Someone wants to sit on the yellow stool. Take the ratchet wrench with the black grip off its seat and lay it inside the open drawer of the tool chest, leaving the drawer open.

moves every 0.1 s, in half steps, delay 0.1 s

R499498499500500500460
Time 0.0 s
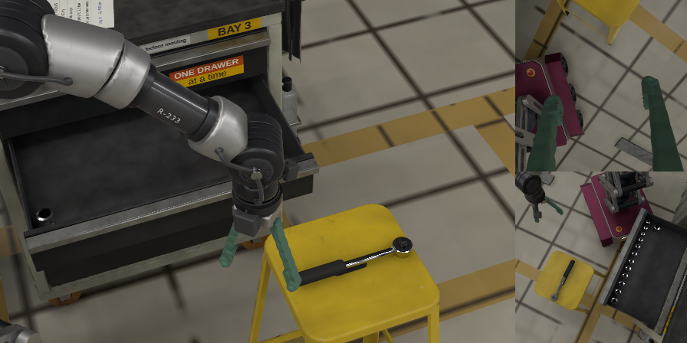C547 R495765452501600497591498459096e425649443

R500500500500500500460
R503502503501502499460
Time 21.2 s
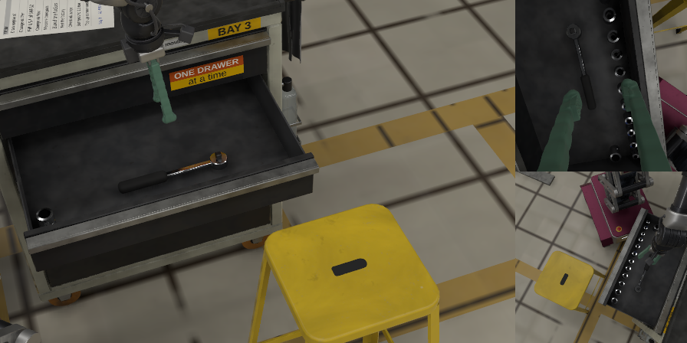C547 R451780564508600501536498407050e390658513

done
